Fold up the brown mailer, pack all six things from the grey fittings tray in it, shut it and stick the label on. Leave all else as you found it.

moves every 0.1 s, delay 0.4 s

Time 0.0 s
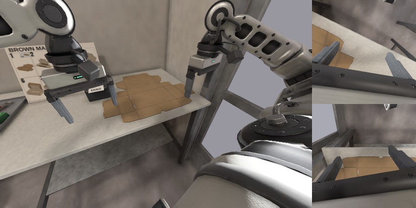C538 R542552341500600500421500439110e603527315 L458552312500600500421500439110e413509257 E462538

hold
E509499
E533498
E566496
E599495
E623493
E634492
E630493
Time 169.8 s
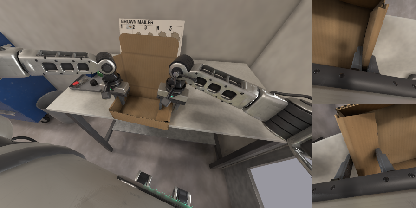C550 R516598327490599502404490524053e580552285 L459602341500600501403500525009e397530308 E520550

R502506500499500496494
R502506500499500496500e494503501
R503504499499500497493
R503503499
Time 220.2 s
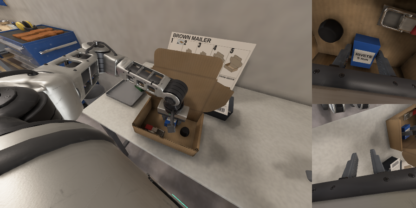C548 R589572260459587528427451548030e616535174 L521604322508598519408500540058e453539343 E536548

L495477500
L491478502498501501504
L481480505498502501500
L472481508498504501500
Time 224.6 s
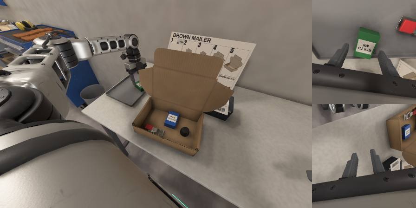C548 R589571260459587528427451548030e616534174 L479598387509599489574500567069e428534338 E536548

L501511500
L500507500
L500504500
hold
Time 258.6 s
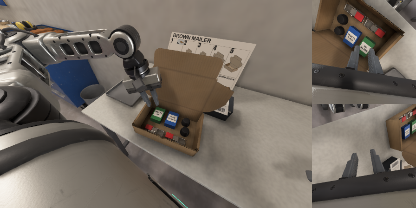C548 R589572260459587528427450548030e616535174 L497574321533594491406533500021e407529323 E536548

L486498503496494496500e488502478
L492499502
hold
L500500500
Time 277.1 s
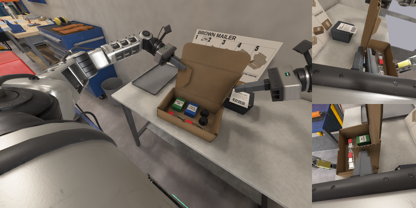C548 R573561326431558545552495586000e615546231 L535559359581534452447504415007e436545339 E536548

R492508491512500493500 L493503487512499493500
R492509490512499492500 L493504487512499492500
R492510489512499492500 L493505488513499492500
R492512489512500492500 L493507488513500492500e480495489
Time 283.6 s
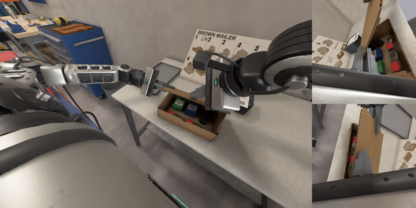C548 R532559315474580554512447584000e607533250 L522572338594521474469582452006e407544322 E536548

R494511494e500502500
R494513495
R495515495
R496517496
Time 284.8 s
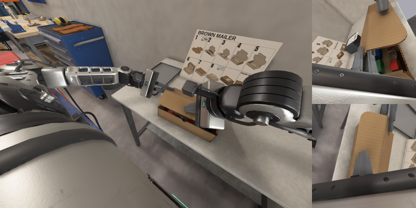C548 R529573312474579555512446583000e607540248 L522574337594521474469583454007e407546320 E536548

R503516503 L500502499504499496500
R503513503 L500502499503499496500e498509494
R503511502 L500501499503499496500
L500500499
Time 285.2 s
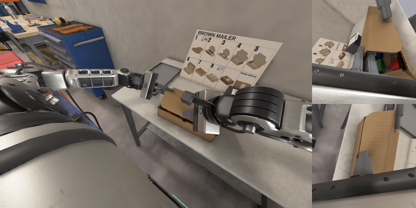C548 R530579313473579555511446584000e607544247 L521575337595519475472587459006e406548319 E536548

hold
R502503501
hold
hold
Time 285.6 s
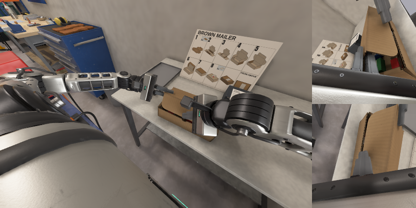C548 R530583313473580554511447584000e607546247 L521576336596517477476590463006e405550318 E536548

R502503502 L500499499
R503504503 L500499499500500498500e500508496
R503505504 L500500499501500498500
R504506504 L500500499501500497500
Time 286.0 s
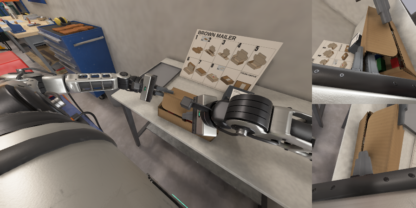C548 R530584313473580554511447584000e607546247 L521576336596517477476590463006e406550318 E536548

R504507504 L500501498501500497500e500510495
R504507503 L500501498502500497500
R503506502 Le500511494
R502505502 L499500498501501497500
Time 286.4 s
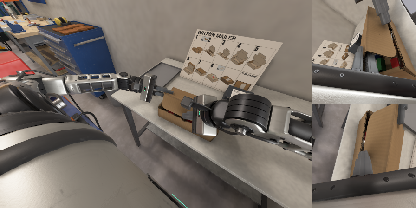C548 R531585314473580554511447584000e607547247 L521577336596516477476590465006e405552317 E536548

hold
hold
hold
R501503501 L500500499500501498500e500508496
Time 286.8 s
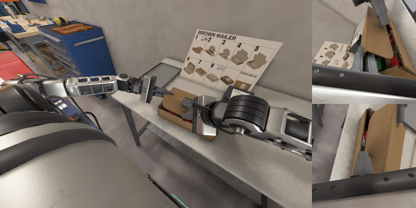C548 R531586315473580554511447584000e607547246 L521578336596516478478592467006e405555315 E536548

R501504501 L499501498501501497500
R501504501 L499502497502500496500e500513492
R501503501 L499502497503501496500
R500502500 L499503497503501496500e502515491
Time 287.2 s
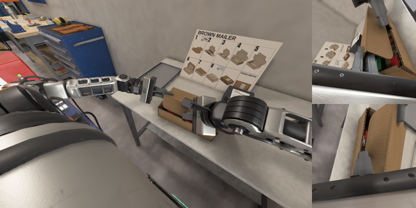C548 R531586315473580554511447584000e607548246 L521578336596515478478592468006e405556314 E536548

R500501500 L499504497503501496500
R500500499 L499504497503501496500e502517490
R500498499 L499504496503502496500
R499496498 L499504496503502496500e503517490
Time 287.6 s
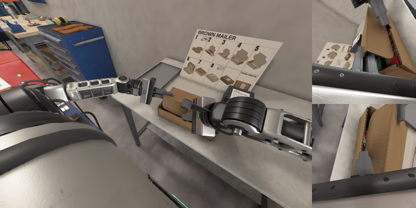C548 R531588315473580554511447584000e606548246 L520579335597514479481594472007e405559312 E536548

R498494497 L498505497503502497500e504517489
R497493496 L499505497503501497500
R496492495 L500504498503500497500e504515491
R496489495 L500503498503500497500
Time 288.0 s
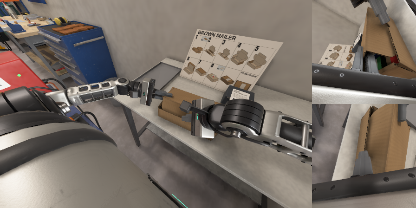C548 R531588314473580553511448585000e606548246 L520580335597512480483596476007e405564309 E536548

R496487495
R497485497 L500502499
R499484500 L500501499501500498500
R504484507
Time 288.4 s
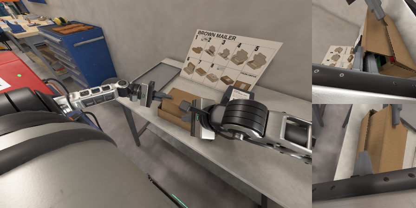C548 R529585312474580554512447584000e607547247 L520581334597510479485597479007e406569306 E536548

R509485515
R514491522
R515500525
R511507519
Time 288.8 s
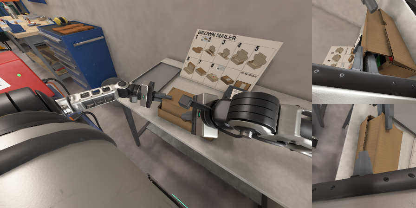C548 R529579311474580554511447584000e606543248 L520582334597510479486597481007e406569305 E536548

R505510509
R502510503
R501508501
R501506501
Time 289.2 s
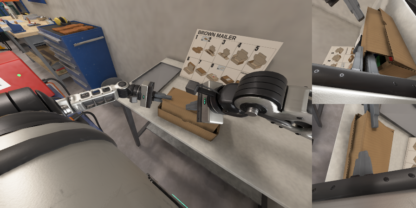C548 R534576320474580554512447584000e606542248 L520582334597510479486597481007e406569305 E536548

hold
L501498500
hold
L501498500500500498515
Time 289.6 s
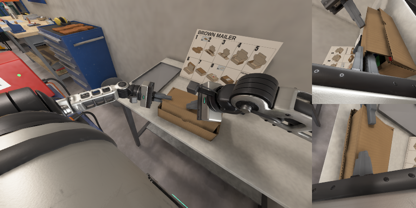C548 R535579322473580554511447584000e606544248 L520582334597510480486597481006e407570305 E536548

L501498500500500498510
R501503501
hold
hold
hold
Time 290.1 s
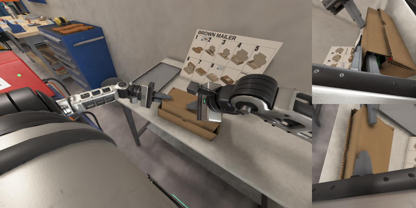C548 R535579322473580554511447584000e606544248 L520582334597509480487598482022e407570305 E536548

hold
L495500501
L490500502
L486499503
L483498504e494498492
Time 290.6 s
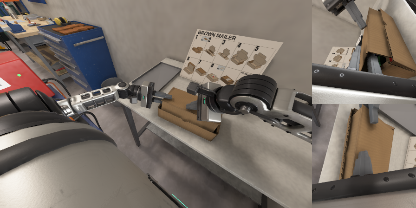C548 R535579322473580554511447584000e606544248 L520582334598508479488598482017e407570305 E536548

L482497505e495501489
L482497505
L482497505
L481497504
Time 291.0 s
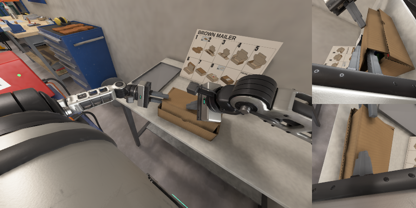C548 R535579322473580554512447584000e606544248 L514582335598508480488598482017e404569302 E536548

L482496504e496501490
L484496503e499506489
L487497502
L491498502
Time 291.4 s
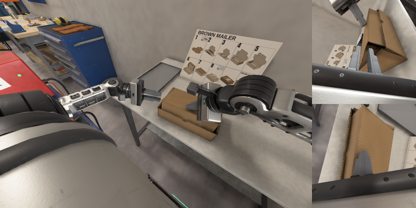C548 R535580322473580554511447584000e606544248 L506580337598508480488598482016e401568298 E536548

L495499501
hold
hold
hold
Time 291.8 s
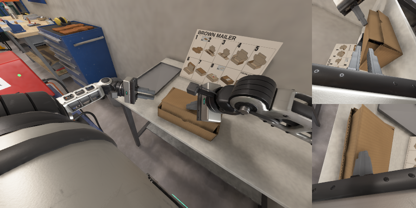C548 R535580322473580554511447584000e606544248 L500579338598508480488598481016e401569295 E536548

R500503500
R500505500
R500507499
R500507499
R499508498
R499508498
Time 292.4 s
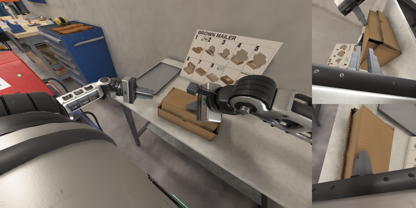C548 R535580322474580554511447584000e606544248 L500579338598508480488598481016e400569294 E536548

R499509498
R499510499
R499510499
R499508499
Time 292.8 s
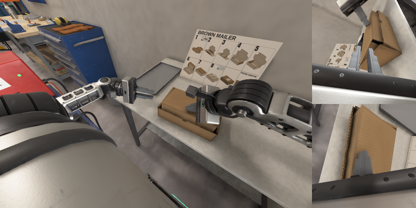C548 R535583321474580554512447584000e606546248 L500579338598508480488598481016e400569294 E536548

R499507499
R499506499
R499505499
R499504499
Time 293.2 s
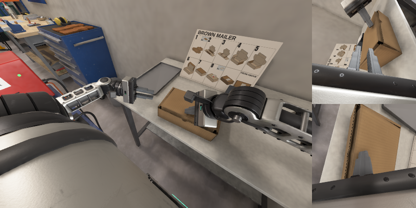C548 R535587321474580554511447584000e606548247 L500579338598508480488598481016e400569294 E536548

hold
hold
hold
R499496499
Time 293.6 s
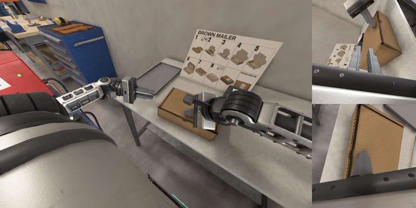C548 R534589321474580554512447584000e606549247 L500579338598508480488598481016e400569294 E536548

R499490497500500500514
R501485497500500500507
R505484497
R509484496500501502500
R513484495500503504515
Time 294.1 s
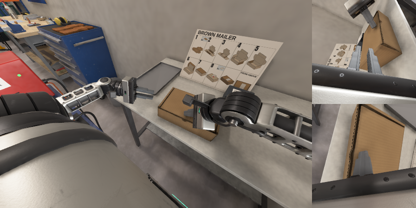C548 R534588320474580554511447584000e606548247 L500579338598508480488598481016e400569294 E536548

R516484494500505507500
R518485493499505509515e514495478
R517488494499505508500
R514490496500504506500
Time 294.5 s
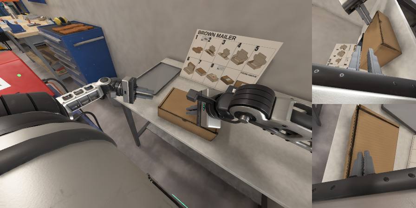C548 R537581318473580554513448584004e609545244 L500579338598508480488598481016e400569294 E536548

R507496497500502504500 L500500501
hold
R500500500
hold
